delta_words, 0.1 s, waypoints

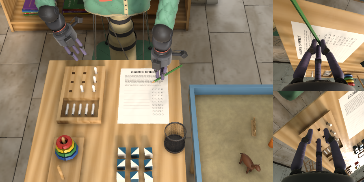R -283 1240 1184, 34 94 -1, 94 -34 -2, 36. L 63 1297 1103, -1 100 -2, 60 -1 -80, 14. Camera 1357, -2 79 62, 100 3 0

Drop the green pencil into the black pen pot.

R up 1 L up 80 near 70 tipnear 11 ccw 6 tipleft 9 close 13
